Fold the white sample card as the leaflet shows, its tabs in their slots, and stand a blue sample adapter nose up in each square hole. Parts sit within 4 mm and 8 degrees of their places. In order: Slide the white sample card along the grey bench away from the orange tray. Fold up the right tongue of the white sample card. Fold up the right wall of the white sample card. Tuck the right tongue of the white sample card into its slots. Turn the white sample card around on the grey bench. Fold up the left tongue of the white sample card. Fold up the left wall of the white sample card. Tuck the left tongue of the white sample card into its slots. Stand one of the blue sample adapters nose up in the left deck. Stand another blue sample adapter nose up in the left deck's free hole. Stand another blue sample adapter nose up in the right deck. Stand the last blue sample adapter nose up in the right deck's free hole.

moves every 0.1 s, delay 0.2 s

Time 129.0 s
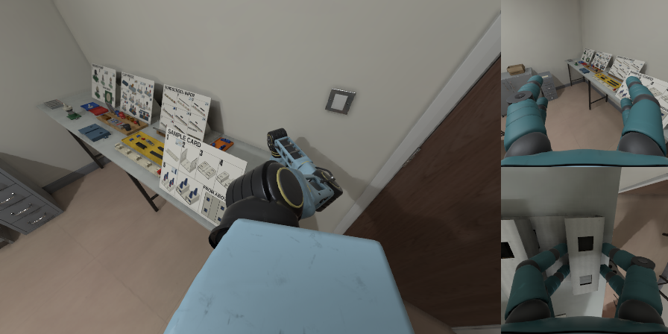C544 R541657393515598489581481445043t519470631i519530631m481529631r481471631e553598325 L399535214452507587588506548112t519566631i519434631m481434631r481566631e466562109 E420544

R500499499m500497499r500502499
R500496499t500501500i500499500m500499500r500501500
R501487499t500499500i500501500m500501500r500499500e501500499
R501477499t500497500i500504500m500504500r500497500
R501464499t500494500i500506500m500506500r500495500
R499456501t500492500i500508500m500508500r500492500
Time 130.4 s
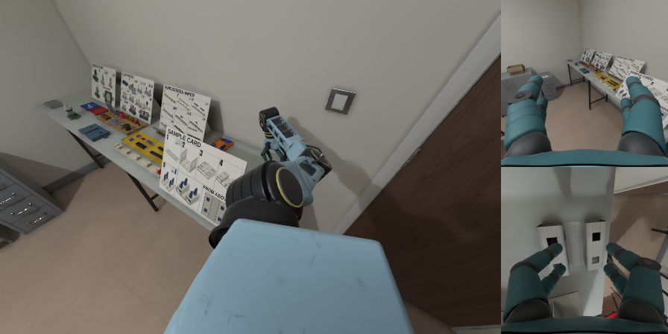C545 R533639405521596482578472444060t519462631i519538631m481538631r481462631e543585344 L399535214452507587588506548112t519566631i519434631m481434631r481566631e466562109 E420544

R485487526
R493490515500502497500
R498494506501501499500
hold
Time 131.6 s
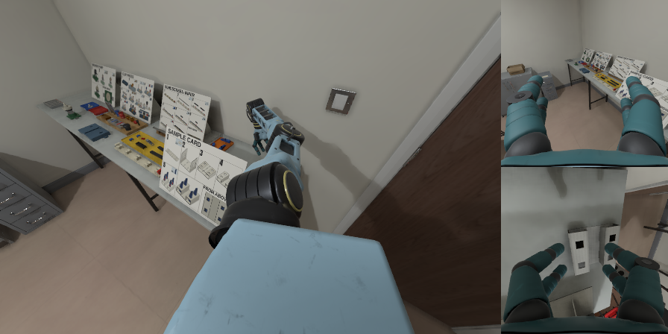C545 R523640412526595481577468445042t519471631i519530631m481530631r481471631e533581350 L399535214452508587588506548112t519566631i519434631m481434631r481566631e466562109 E420544

R493529486502498503500t500511500i500489500m500488500r500513500
R497523493t500505500i500494500m500494500r500506500
R500518497t500508497i500487496m500487495r500514495
R501514498t500503500i500496500m500495500r500504500
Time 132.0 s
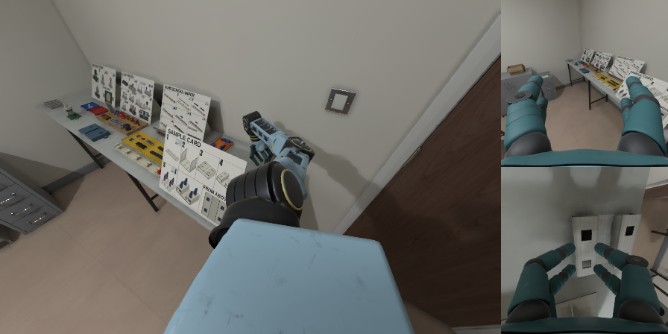C544 R520649407524596485579472446018t519484631i519518631m481518631r481483631e537587346 L399535214452507587588506548112t519566631i519434631m481434631r481566631e466562109 E420544

R502511498t500504499i500493498m500492498r500508498
R503508497t500513495i500481491m500480491r500520490
R504506497t500501500i500498500m500498500r500502500
R505504497t500505498i500492497m500492497r500507497
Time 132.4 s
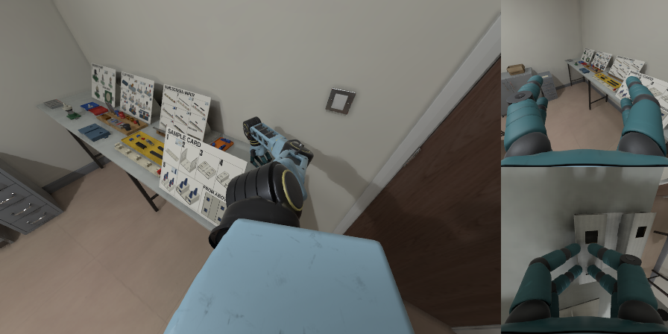C544 R520653406523596485580472446007t519488630i519511629m481510630r481491629e537588345 L399535214452507587588506548112t519566631i519434631m481434631r481566631e466562109 E420544

R505504497r500508497
Rt500504498i500493497m500492497r500509496
Rt500502500i500497499m500495499r500506498
Rt500500501i500499500m500497499r500504499
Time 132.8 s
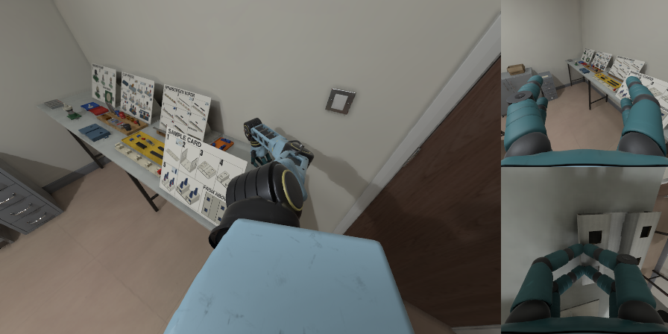C544 R520653406523596485580473446000t519492628i519505627m481506628r481494628e538588345 L399535214452507587588506548112t519566631i519434631m481434631r481566631e466562110 E420544

Rt500499501i500501501m500499500r500502500
Rt500498501i500502501m500501501r500501500
Rt500497501i500504501m500503501r500499501
Rt500496501i500505502m500504502r500497501
R503506498t500496501i500505502m500505502
R504508498t500498501m500503502
R504509498t500502500i500500501m500500501r500501501
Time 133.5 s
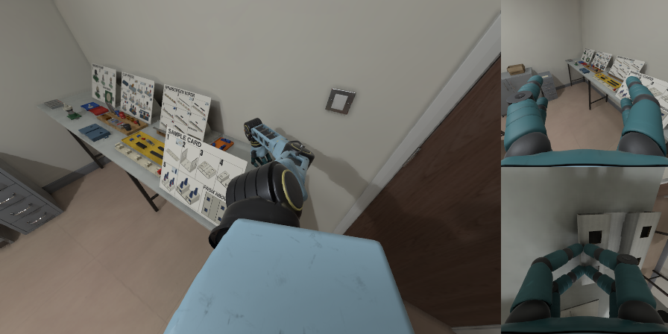C544 R521653406523596485580473446001t519489629i519507628m481507628r481493628e538588345 L399535214452507587588506548112t519566631i519434631m481434631r481566631e466562110 E420544

R505510497t500505498i500496499m500496499r500504499
R506511497t500499501i500506503m500507503r500493503
R507511496i500508504m500508504r500491504
Rt500496502i500509504m500509504r500490504
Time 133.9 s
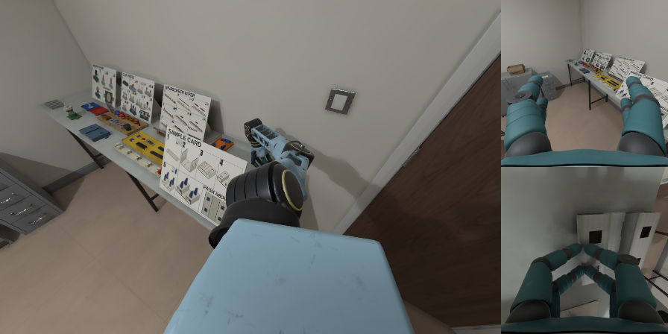C544 R521653406523596485580473446001t519490629i519507628m481507628r481493628e538588346 L399535214452507588588506548112t519566631i519434631m481434631r481566631e466562110 E420544

Rt500497501i500510504m500511505r500489505
Rt500498501i500512505m500512506r500488506
Rt500499500i500513505m500513506r500487506
Rt500501500i500513505m500515506r500485506
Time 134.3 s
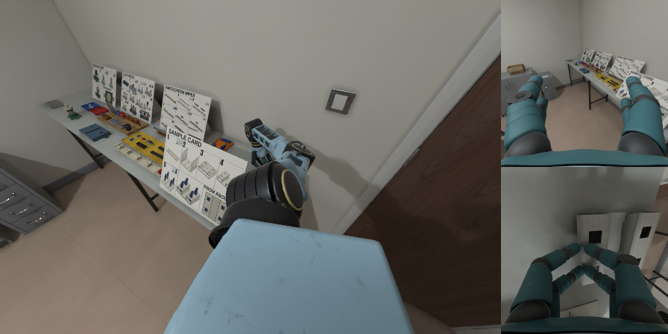C544 R521653406523596485580473446005t519486631i519507628m481507628r481493628e539588346 L399535214452507588588506548112t519566631i519434631m481434631r481566631e467562110 E420544

Ri500511504m500516506r500484506
Rm500518507r500483507
R507512497m500519506r500486505
R508512496m500520506r500502499
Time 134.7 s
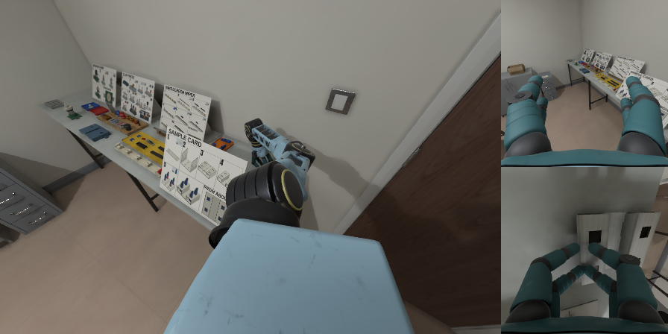C544 R521653406523596485580473446011t519487631i519514631m481507629r481485632e539588346 L399535214452507587588506548112t519566631i519434631m481434631r481566631e467562110 E420544

R509512496m500521506r500508497
Rm500520506r500509497
Ri500503502m500519506
R506511499i500500502
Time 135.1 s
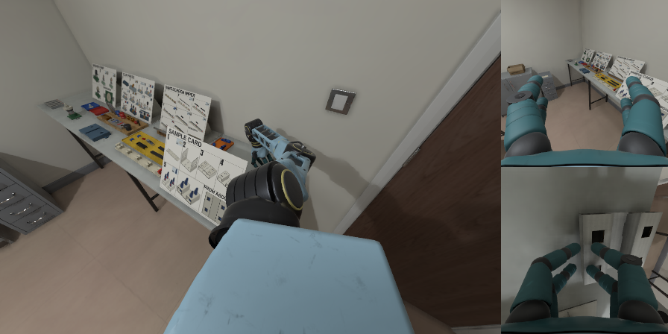C544 R522653406524596485580472446016t519487631i519519633m481512630r481484632e539588346 L399535214452507588588506548112t519566631i519434631m481434631r481566631e467562110 E420544

Ri500499501
Ri500497501
R506511499i500496500m500518505
R505509500i500495499
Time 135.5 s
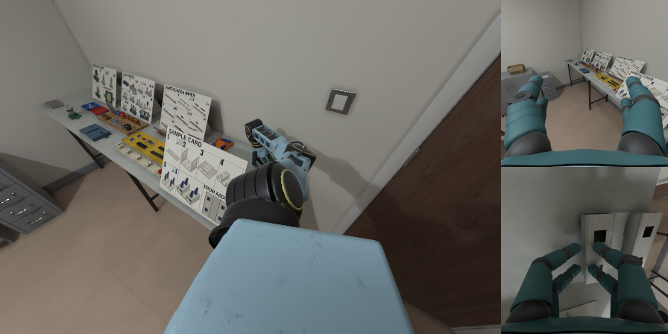C544 R522653405524596485579472446015t519487631i519519633m481512631r481486631e539588345 L400535214452507588588506548112t519566631i519434631m481434631r481566631e467562110 E420544

R503506501i500494499
R501505502i500493498
R499504504i500492498e496504499
R496504505i500490497
R493504507i500490497
R489504509i500489497m500494499
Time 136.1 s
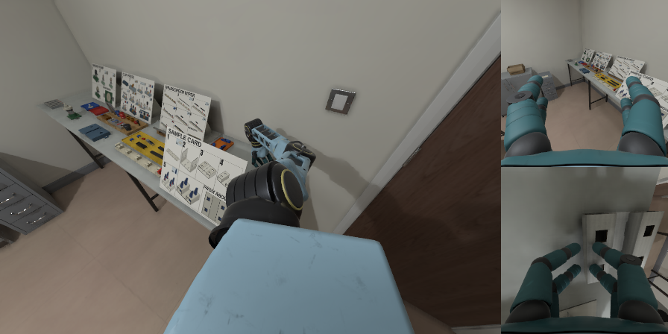C544 R521653405524596484579471446015t519487631i519518633m481522634r481486631e538589345 L399535214452507587588506548112t519566631i519434631m481434631r481566631e466562110 E420544

R488503510i500488496m500486496
R490499508i500488496m500485496
R494494505i500488496m500488496
R498483502i500491497m500490497
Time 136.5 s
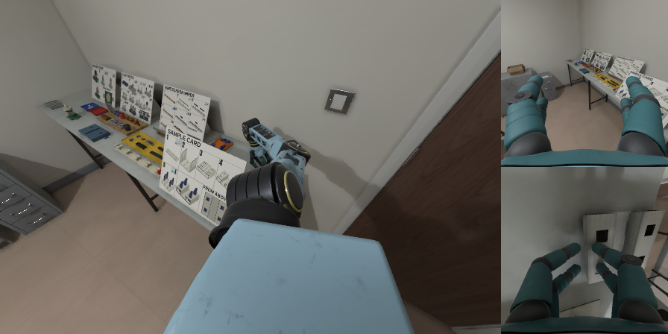C544 R518653408524596484579471446012t519487631i519516632m481522634r481486631e534588347 L399535214452507587588506548112t519566631i519434631m481434631r481566631e466562110 E420544

R503471501i500499500m500495498
R510464506499502499500i500505502m500499500
R518462513497503497500i500507502m500501500
R523462520495505496500
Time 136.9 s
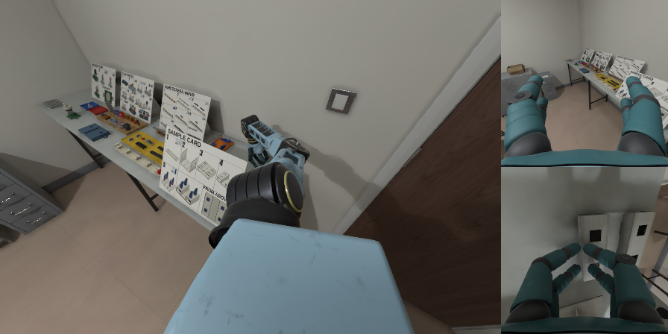C545 R518648408523596485580472446003t519487631i519506629m481512631r481487631e536586347 L399535214452507587588506548112t519566631i519434631m481434631r481566631e466562109 E420544

R524464523495505495500
R518473517497504496500
R511483509
hold
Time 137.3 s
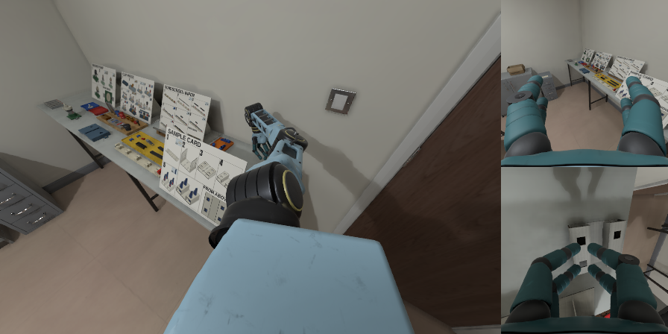C545 R525636415526594478575466444009t519487631i519513631m481513631r481487631e529577353 L399535214452507587588506548112t519566631i519434631m481434631r481566631e466562109 E420544

R503496500
hold
hold
hold
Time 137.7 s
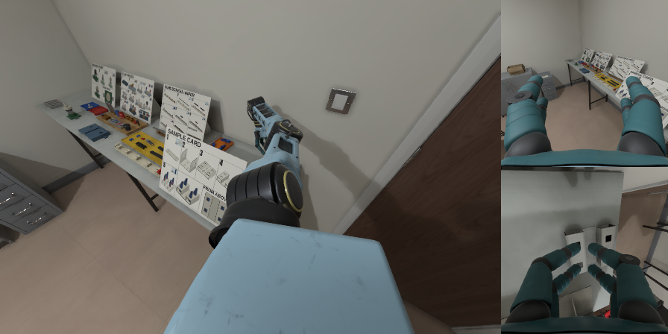C545 R526634416527594478574465443009t519487631i519513631m481513631r481487631e528575354 L399535214452507587588506548112t519566631i519434631m481434631r481566631e466562109 E420544

R497499501
R488496504502499501500
R474493508505497501500
R457489512509496502500
R441484516512494504500
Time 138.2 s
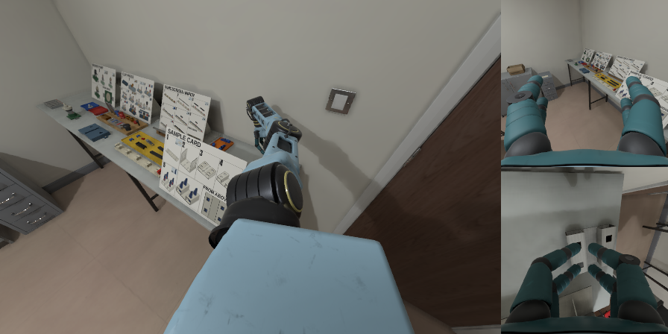C545 R523633417527594480575466443009t519487631i519513631m481513631r481487631e527575354 L399535214452507587588506548112t519566631i519434631m481434631r481566631e466562109 E420544

R426478517514493505500
R414472515516492507500
R407467510517493508500
R405463503518494510500
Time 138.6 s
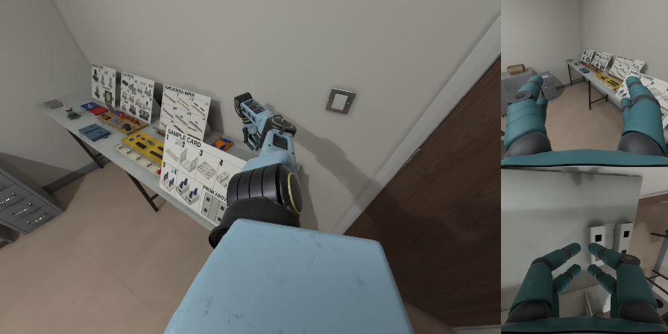C545 R502628423525597495580477445009t519487631i519513631m481513631r481487631e521571356 L399535214452508587588506548112t519566631i519434631m481434631r481566631e466562109 E420544

R410462496517497511500
R419463489515500512500e488458503
R434467483513504513500
R453472480510509513500
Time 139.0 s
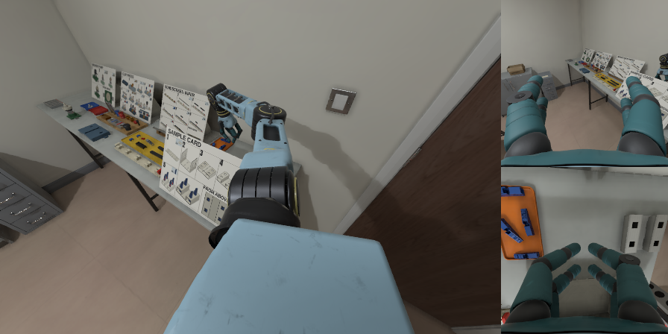C545 R473617423516598514584494446009t519487631i519513631m481513631r481487631e516559358 L399535214452507587588506548112t519566631i519434631m481434631r481566631e467562109 E420544

R473479479507514512500
R496485480504520512500
R517493481501526511500e511562487
R537500482498532511500e514564482
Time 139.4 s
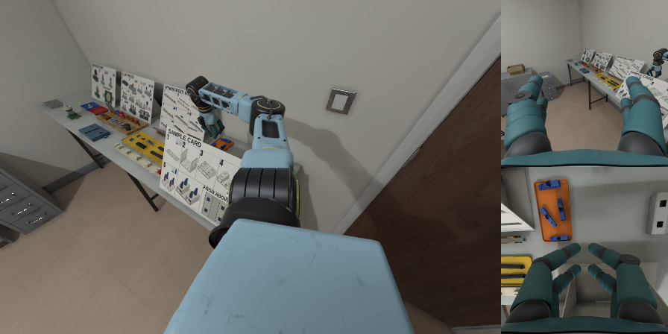C545 R461610418506597522577510437009t519487631i519513631m481513631r481487631e517566358 L400535214452507587588506548112t519566631i519434631m481434631r481566631e467562109 E420544

R551506482496537510500e517559478
R561511481493540510500e522550476
R565514480492541510500e526541475
R564516479491541509500e529533474
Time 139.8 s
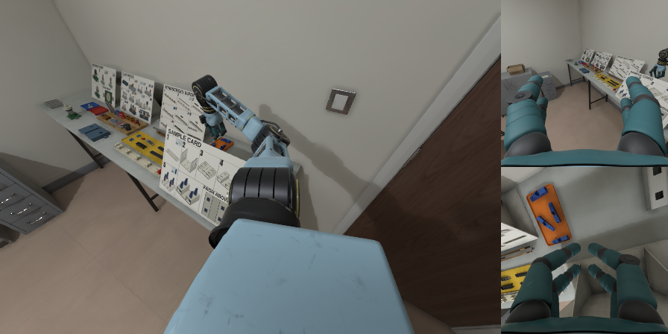C545 R473610412500598518549516414009t519487631i519513631m481513631r481487631e522585352 L400535214452507588588506547112t519566631i519434631m481434631r481566631e467562109 E420544

R560516479491539508500e530526475
R553515479491535507500e529519476
R544513481492529506500e531510479
R534511484494523505500e530502484
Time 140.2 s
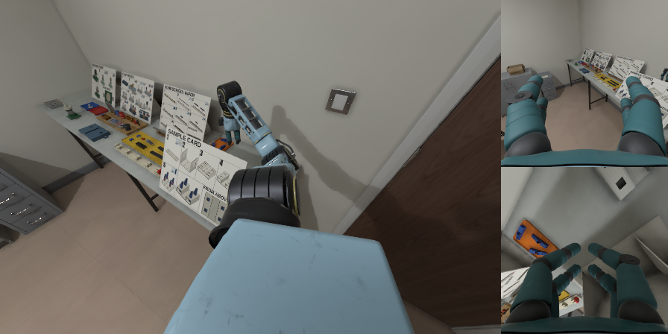C545 R491615406495599510509510401009t519487631i519513631m481513631r481487631e531595344 L399535214452507588588506547112t519566631i519434631m481434631r481566631e466562109 E420544

R523508489496516503500e526497489
R513504493e519494495
Re512494498
Re507495500
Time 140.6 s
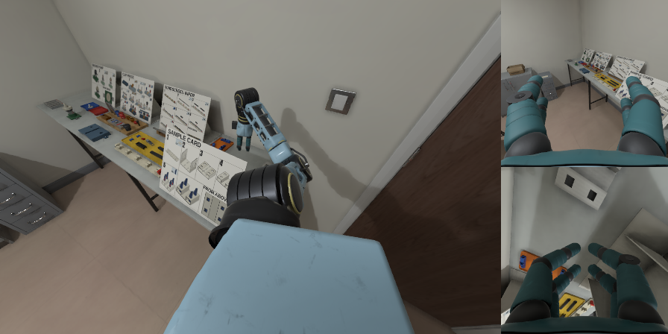C544 R499619402492600506488505401009t519487631i519513631m481513631r481487631e539595339 L399535214452507588588506547112t519566631i519434631m481434631r481566631e466562109 E420544

Re504496501
Re502498500
Re501498500
Re501498500
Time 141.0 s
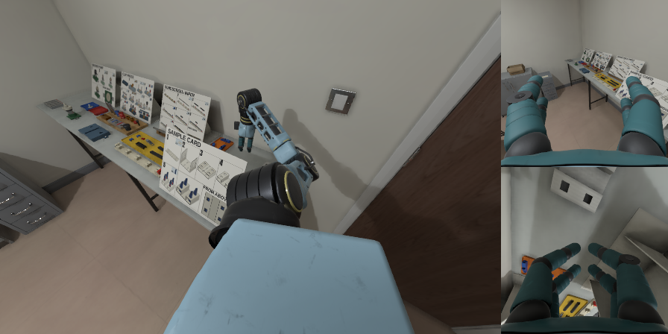C544 R499618402493600506487505401009t519487631i519513631m481513631r481487631e541594339 L399535214452507587588506548112t519566631i519434631m481434631r481566631e466562109 E420544

Re501499500
Re501500500
hold
hold
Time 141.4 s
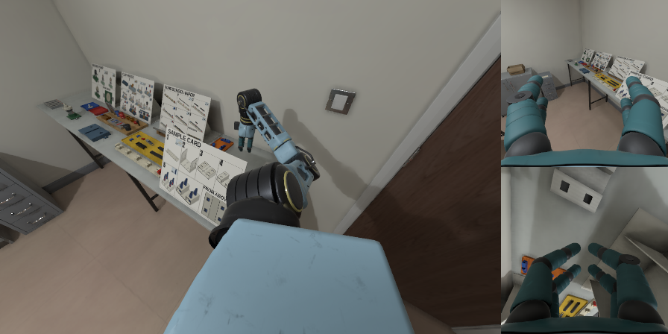C544 R499619402493600506487505401009t519487631i519513631m481513631r481487631e541594339 L399535214452507587588506548112t519566631i519434631m481434631r481566631e466562109 E420544

R498501504499495495500t500494500i500506500m500506500r500495500e499488509
R495503510498491491500t500482500i500518500m500518500r500483500e495480516
R492504514497487487500t500474500i500526500m500526500r500474500
R491505515497486485500i500522500m500522500
